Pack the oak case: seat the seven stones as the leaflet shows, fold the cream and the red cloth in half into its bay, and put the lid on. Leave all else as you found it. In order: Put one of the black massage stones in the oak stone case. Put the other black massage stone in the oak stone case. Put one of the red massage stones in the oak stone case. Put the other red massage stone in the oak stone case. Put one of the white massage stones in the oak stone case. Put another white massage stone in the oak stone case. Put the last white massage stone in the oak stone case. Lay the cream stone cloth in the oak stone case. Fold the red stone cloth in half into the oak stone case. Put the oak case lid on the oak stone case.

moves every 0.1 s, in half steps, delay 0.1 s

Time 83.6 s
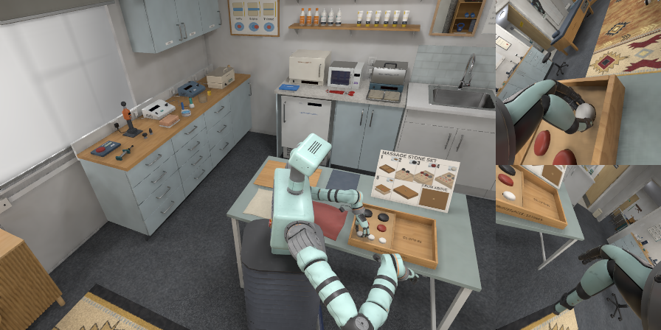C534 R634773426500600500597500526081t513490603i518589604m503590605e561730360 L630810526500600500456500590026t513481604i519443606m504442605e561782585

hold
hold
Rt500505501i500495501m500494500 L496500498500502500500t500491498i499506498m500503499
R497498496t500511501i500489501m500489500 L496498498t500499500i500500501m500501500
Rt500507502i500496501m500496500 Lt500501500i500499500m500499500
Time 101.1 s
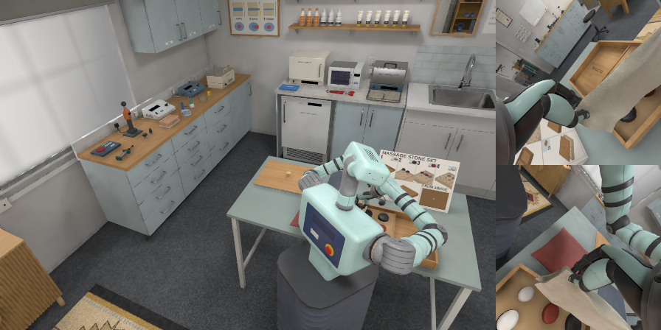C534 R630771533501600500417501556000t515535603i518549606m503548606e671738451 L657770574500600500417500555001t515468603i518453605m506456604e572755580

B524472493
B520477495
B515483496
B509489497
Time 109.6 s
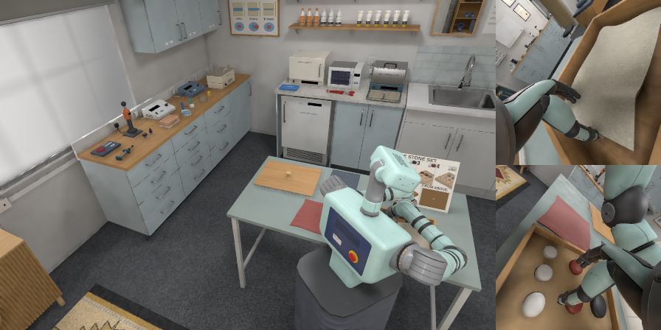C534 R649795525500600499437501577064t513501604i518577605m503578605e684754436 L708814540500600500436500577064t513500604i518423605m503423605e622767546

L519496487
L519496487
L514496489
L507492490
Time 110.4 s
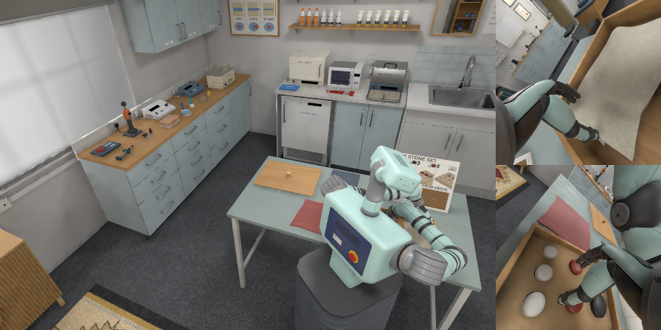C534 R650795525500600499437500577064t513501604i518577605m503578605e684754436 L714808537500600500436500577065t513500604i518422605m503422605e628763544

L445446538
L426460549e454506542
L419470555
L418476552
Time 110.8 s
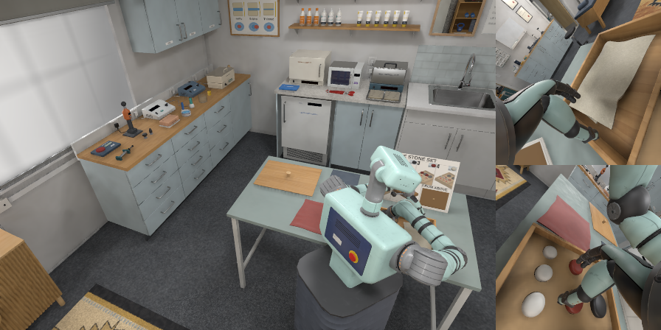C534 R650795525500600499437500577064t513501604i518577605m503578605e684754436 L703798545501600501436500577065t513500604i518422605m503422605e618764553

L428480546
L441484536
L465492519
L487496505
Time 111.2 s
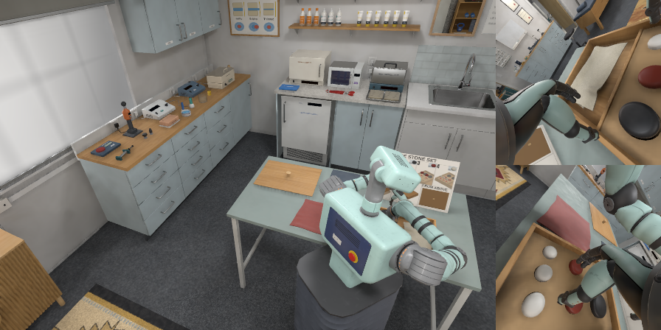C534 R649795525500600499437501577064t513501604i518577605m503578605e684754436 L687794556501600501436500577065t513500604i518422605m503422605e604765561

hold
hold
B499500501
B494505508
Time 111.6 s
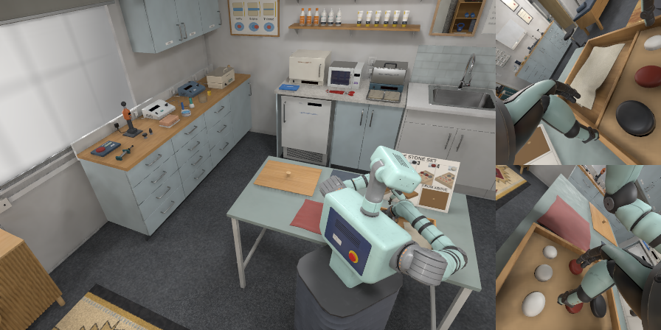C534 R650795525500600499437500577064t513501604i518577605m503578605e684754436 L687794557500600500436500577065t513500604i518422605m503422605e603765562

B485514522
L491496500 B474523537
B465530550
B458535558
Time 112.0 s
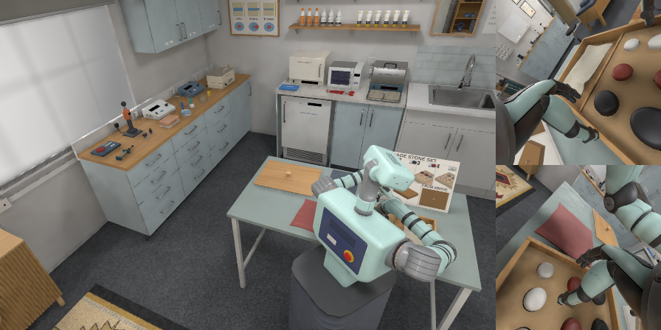C534 R634795533499600499430500572064t513501604i518577605m503578605e676754445 L668794567499600500430499571065t513500604i518422605m503422605e587765565

B455538562
B456537562
B460533557
B466528547
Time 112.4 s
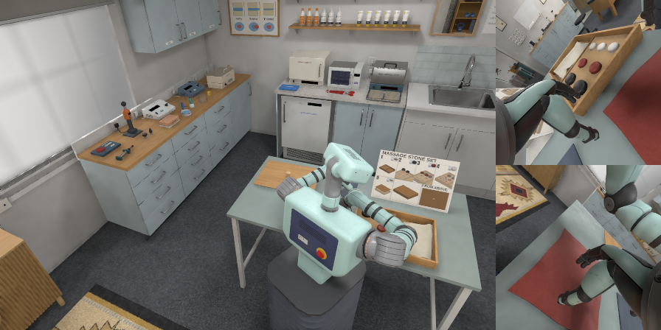C534 R596794544501600499420501559064t513501604i518577605m503578605e652754465 L624794583500600500419500559065t513500604i518422605m503422605e543765568

B476521534
B487512520
hold
hold
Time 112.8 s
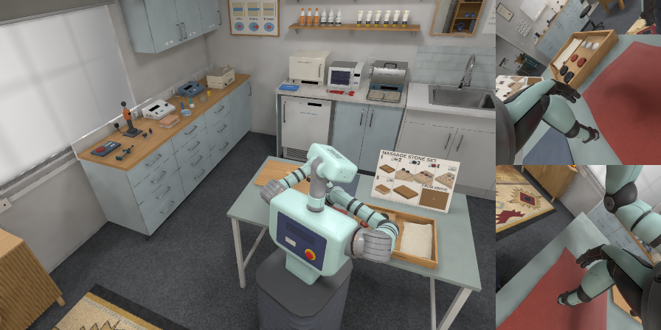C534 R573795548500600499414500551064t513501604i518577605m503578605e637754475 L597794590500600500413500550065t513500604i518422605m503422605e517765566

hold
hold
hold
hold
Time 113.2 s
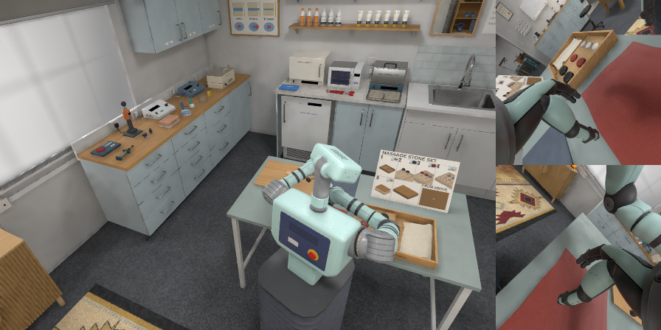C534 R573794547500600499414500550064t513501604i518577605m503578605e635754476 L596793589500600500413500550065t513500604i518422605m503422605e514765565

R502502496
hold
hold
hold
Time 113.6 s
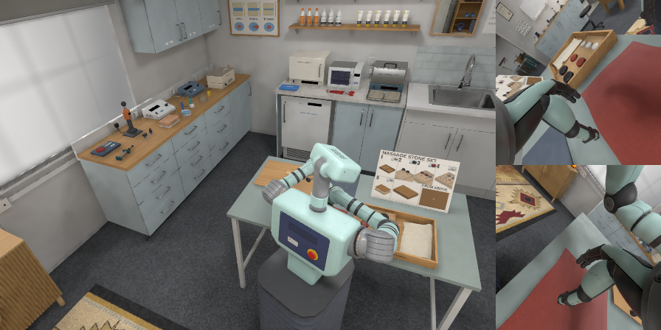C534 R573794547500600499414500550064t513501604i518577605m503578605e635754476 L597794589500600500413500550065t513500604i518422605m503422605e514765565

R494530493 L492530494
R492560494502498501500 L488562497500498500500
R491576496 L490578498
R492580494501498498500 L492580498
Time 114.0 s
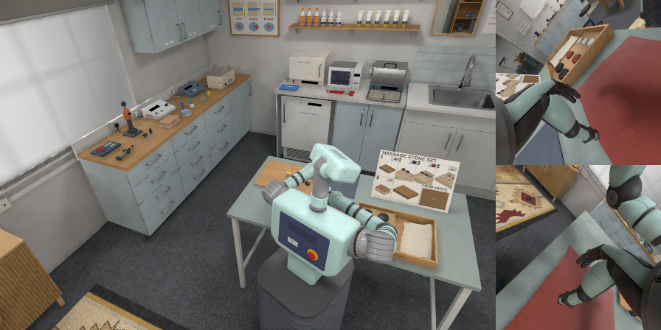C534 R572803547499600500413500550064t513501604i518577605m503578605e634758475 L595802589500600500413500549065t513500604i518422605m503422605e514768563

R496564494501498498500 L495566496
R498542495 L496544494503498499500
R501526494 L497526496
R499518493 L497518496
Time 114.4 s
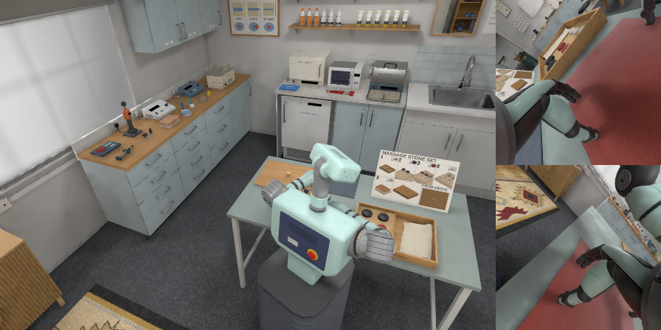C534 R571816547500600500413500549064t513501604i518577605m503578605e629764473 L595815589500600500413500549065t513500604i518422605m503422605e515773558

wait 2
R500504496t500501500 L499502497
Lt501499500m501500500
Rt500504500i500498500m500497500 Lt500495500i500504500m500503500
Rt500506500i500495500m500495500 Lt500493500i500506500m500505500
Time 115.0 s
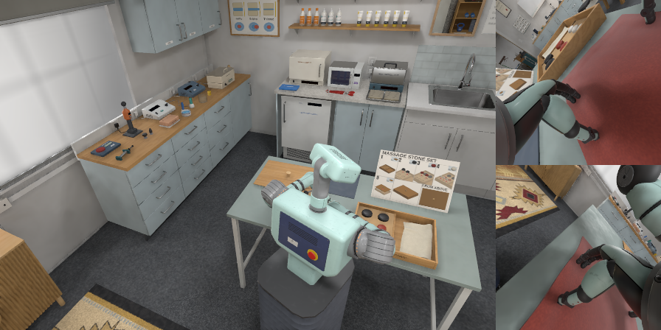C534 R571817547500600500413500549064t513500604i518577605m503577605e628765472 L595817589500600500413500549065t512500604i518422605m503422605e515773557

Rt500507500 Lt500493500i500506500
Ri500495500m500495500 Lt500493500i500506500m500505500
Rt500507500i500494500m500495500 Lt500493500i500506500m500505500
Rm500495500 Lt500493500i500506500m500505500
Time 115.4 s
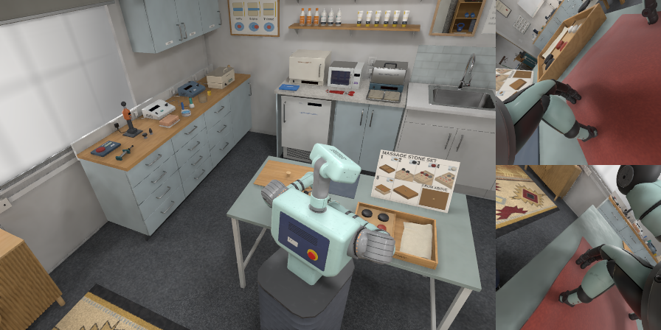C534 R571817547499600500413499549059t512503604i518575605m503576605e628765472 L595817589500600500413500549058t512496604i518427605m503424605e515773557

Rt500506500i500494500m500495500 Lt500493500i500506500m500505500
Rt500506500i500494500m500495500 Li500506500m500505500
Rt500506500m500495500 Lt500494500m500505500
Ri500495500m500495500 Li500505500m500505500
Rt500506500i500495500 Li500505500m500505500
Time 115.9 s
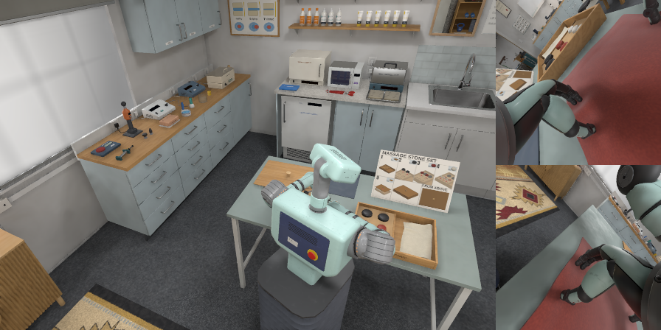C534 R571817547499600500413499549053t512507604i518571605m503574605e628765472 L595817589500600500413500549049t512491604i518432605m503428605e515773557

Ri500495500m500495500 Lt500495500i500505500m500505500
Rt500506500i500495500m501500500 Li500505500m500505500
Ri500495500 Lt500495500i500505500m500505500
Ri500495500 Li500505500m500505500
Rt500505500 Li500506500m500505500
Ri500495500 Lt500495500i500506500m500505500
Li500507500m500506500
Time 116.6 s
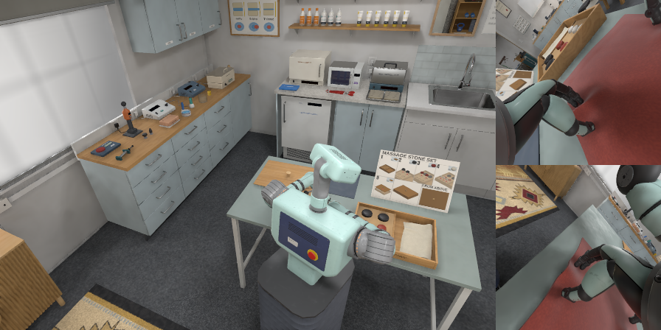C534 R571817547499600500413499549047t512511604i518567605m504573605e628765472 L595817589500600500413500549040t512488604i518437606m503433606e515773557

Rt500505500i500495500 Lt500495500i500507499
Ri500495500 Lt500495500i500508499m500506499
Rt501500500i500499500 Li500508499m500506499
Rt501514498i500490498m500495499 Lt500495500m500506500
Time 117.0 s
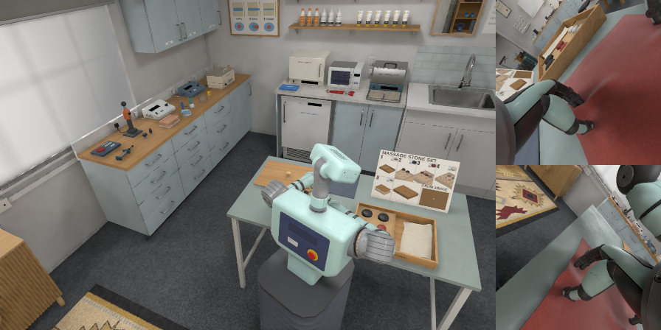C534 R571817547499600500413499549045t512512604i518567606m504573605e628765472 L595817589500600500413500549032t513485605i518443606m503438605e515773557

Rt503529493i499480496m500490499 Lt500494500i500507500m500505500
Rt504539486i499474492m500485497 Lm500505500
Rt504532486i499477492m500485497 Lt500493499i500507499m500506499
Rt503520490i500482493m500487497 Lt500493500i500503499m500506500
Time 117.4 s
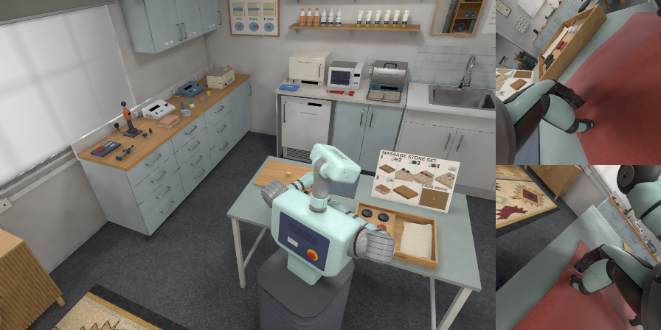C534 R571817547500600500413500549011t514535600i517552603m504564604e628765472 L595817589500600500413500549027t513484605i518446607m503443606e515773557

Rm500492499 Lt500493500m500506500
Rt503519490i499480492m500494499 Lt500493500m500506500
Rt502521489i497479492m500493499 Lt500498499m500507499
Rm500493498 Lt501488497i499508498m500505498
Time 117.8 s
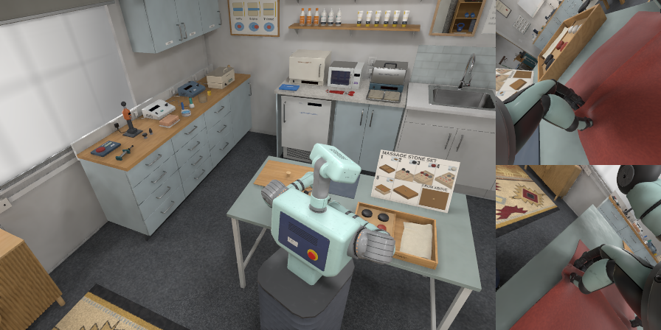C534 R571817547500600500413500549003t515537600i519552604m504555603e628765472 L595817589500600500413500549020t513480605i518448606m503447607e515773557

Rt503522487i498477490m500492497 Lt502474491i499517494m501509495
Rt503523487i500476489m501491497 Lt504463483i498523489m501513493
Lt504467482i498521488m501512494
Rt503524486i499476489
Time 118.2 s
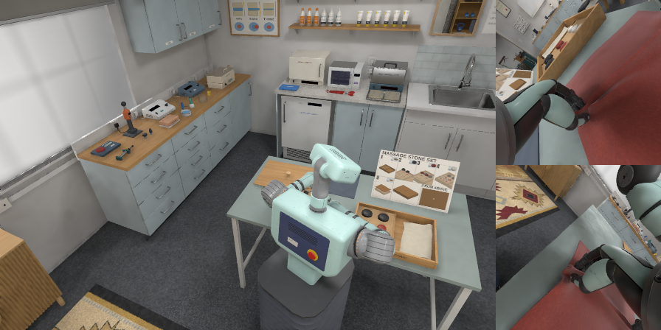C534 R571817547500600500413500549002t514537600i517551604m504553603e628765472 L595817589500600500413500549004t514471603i518455604m504454603e515773557

Rm500491497 Lt504468483
R501504494i499475489 Lt504468482i498522488m499510496
Rt503525485i499475488 Lt504467482i498523488
Rm501490496 Lm500511495
Rt503526485i499475488 Lt504466481i498524487
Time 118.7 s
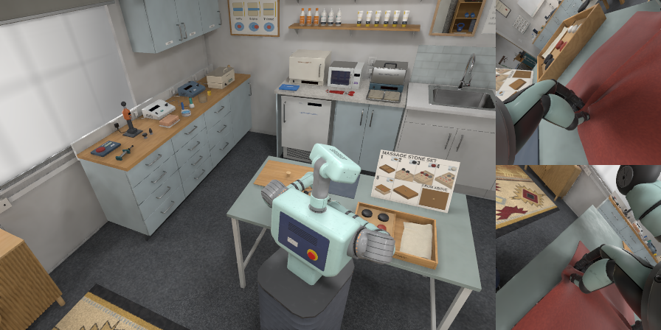C534 R571817547500600500413500549002t514537601i517551605m503553604e628765472 L595817589500600500413500549003t513471603i517454605m503455604e515773557

R503504495 Li498525487m501511495
R501502494 L499500497t504465481
Ri499474487m500490496
Rt503527484 L496498498t504463480i497525486m498511494
R501502494
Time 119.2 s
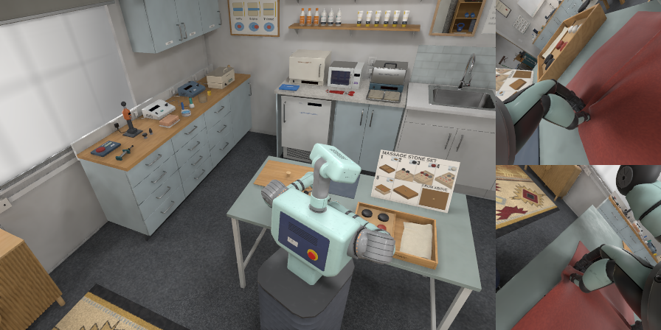C534 R571816547499600500413500549002t514537601i517551605m504553604e628765472 L595817589500600500413500549003t514472604i518456605m506456604e515773557

R501498494 L497496496t504463479
R500494496 L499492497500500500500
R502480496501500498500m500489495 L501476498i497526485
R502458496 L501456498m497511494
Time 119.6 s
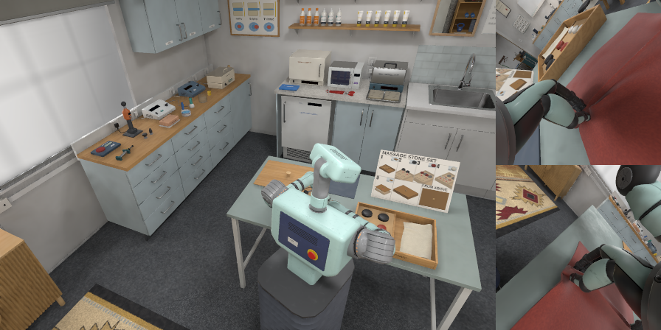C534 R571816547500600500413500549002t514537602i517551606m504552604e628764472 L595816589500600500413500549003t514472604i518456606m507456604e515773558

R500432496i499473486 L500432500
R500414496 L500414500t504462479m498512494e526466530
R500404496 L499404497e527460532
R500400496 L499398497i497526485e526452539
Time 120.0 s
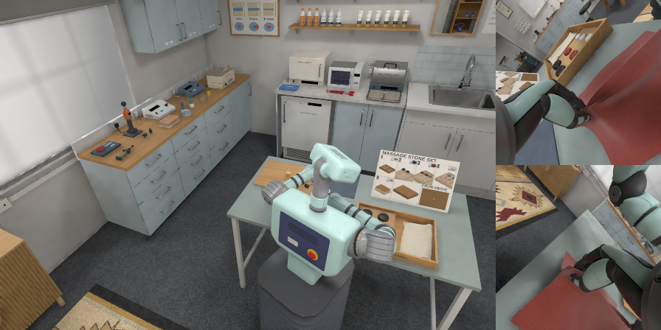C534 R571805547500600500413500549002t514537602i517551606m503552604e633758475 L595805590500600500413500549003t514472604i518456606m504457604e513769562

R498398495 L498396499t505461478i497527485m501512493e527448541
R498402495 L499396497e531446539
R498412495 L499408497
R500430496 L499426497i497527484m502512493
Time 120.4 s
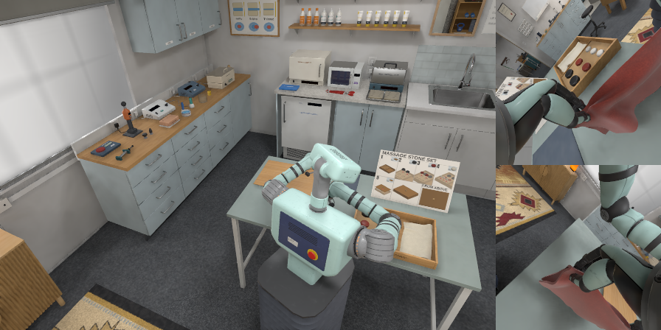C534 R571780547500600500413500549002t514537602i517551606m503552604e638746480 L595780590500600501413500549002t513472605i518456606m503458605e512759570

R500462496 L499458497t505460477
R498488495 L499484497m502512493
hold
hold
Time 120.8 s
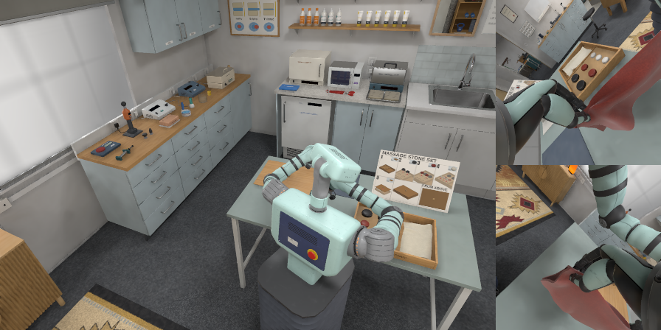C534 R571770547500600500413500549002t514537602i517551606m503552604e639739482 L595770590500600500413500549002t513472605i518457606m502458605e513753573

L499500497500500500500
hold
hold
hold
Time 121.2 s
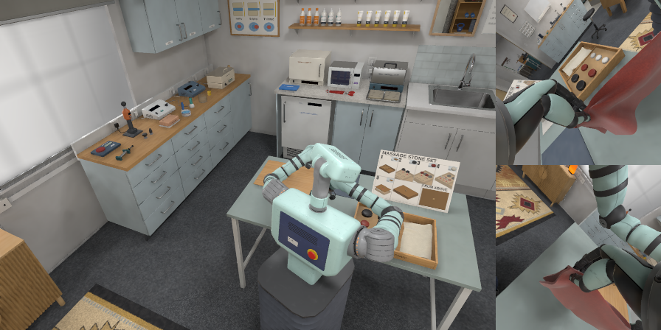C534 R571770547500600500413500549002t514537602i517551606m503552604e639739482 L595770590500600500413500549002t513472605i518457606m503458605e513753573

hold
hold
hold
hold
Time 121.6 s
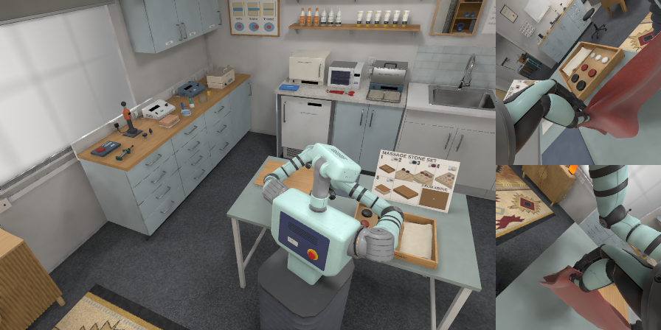C534 R571770547500600500413500549002t514537602i517551606m503552604e639739482 L595770590500600500413500549002t513472605i518457606m503458605e513753573

hold
hold
hold
hold
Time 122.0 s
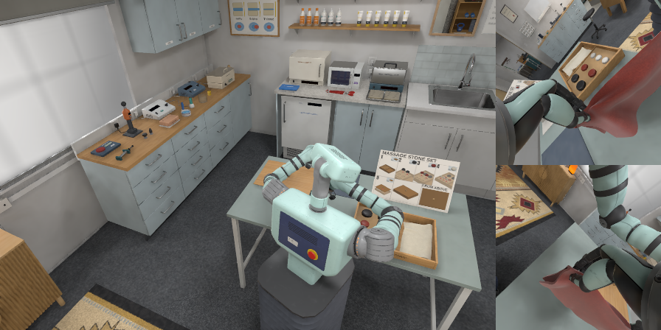C534 R571770547500600500413500549002t514537602i517551606m503552604e639739482 L595770590500600500413500549002t513472605i518457606m503458605e513753573

hold
hold
hold
hold
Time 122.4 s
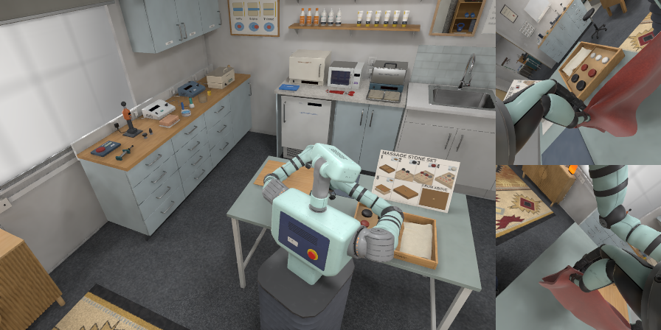C534 R571770547500600500413500549002t514537602i517551606m503552604e639739482 L595770590500600500413500549002t513472605i518457606m503458605e513753573

hold
hold
hold
Rt504528483
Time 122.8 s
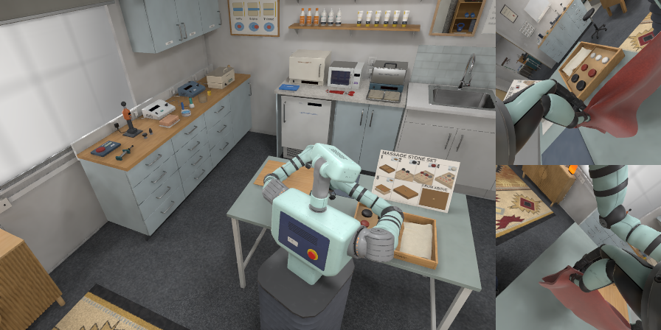C534 R571770547500600500413500549002t514537602i517551606m503552604e639739482 L595770590500600500413500549002t513472605i518457606m503458605e513753573

hold
hold
hold
hold
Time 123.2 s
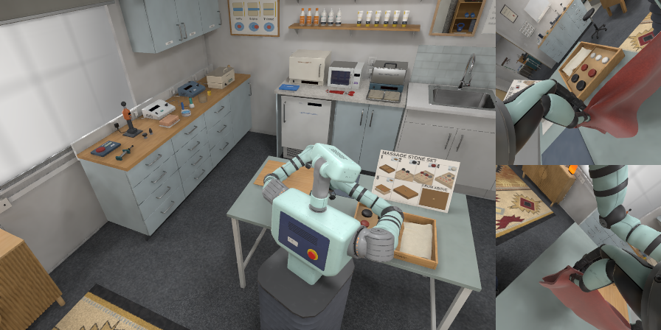C534 R571770547500600500413500549002t514537602i517551606m503552604e639739482 L595770590500600500413500549002t513472605i518457606m503458605e513753573

hold
hold
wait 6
B502498497
B509491487
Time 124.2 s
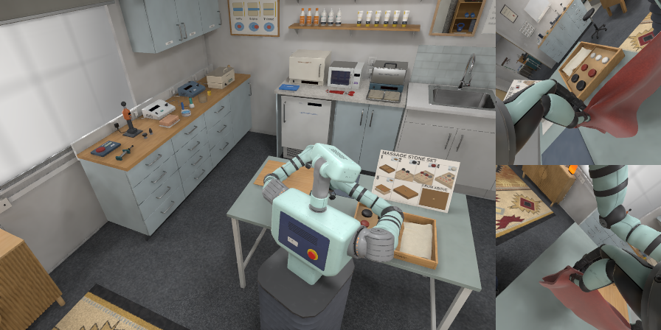C534 R571770547500600500413500549002t514537602i517551606m503552604e639739482 L595770590500600500413500549002t513472605i518457606m503458605e513753573

B519481472
B528472457
B535464445
B540459439
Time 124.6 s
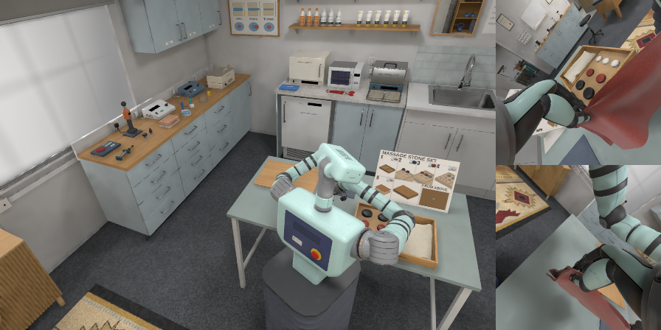C534 R591770544501600500418501557002t514537602i517551606m503552604e652740473 L619770584501600500418501557002t514472605i518456606m503458605e535753575

B541458437
B539460440
B535464447
B527472458
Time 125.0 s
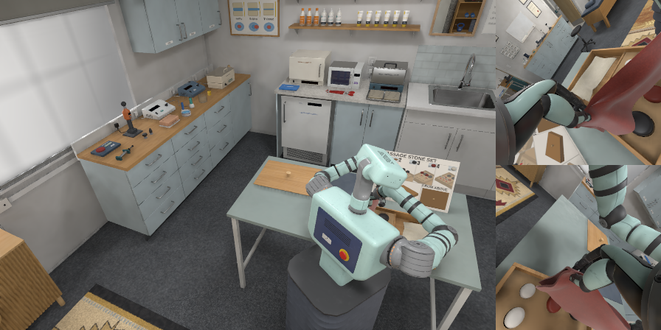C534 R635771532500600500430500571002t513537602i518551606m503552604e679740451 L670771566499600500430500571002t515472605i518456606m503459604e582753574

B517482472
hold
hold
hold
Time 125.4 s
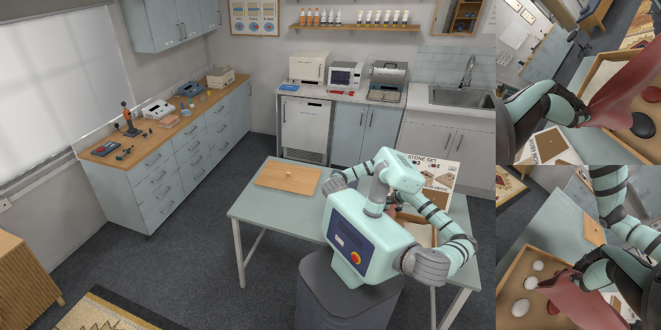C534 R648770525500600500435500576002t513537602i518551606m503552604e689740440 L685770557499600500435499576002t515472605i518456606m503459604e603753570

hold
hold
hold
R503498493
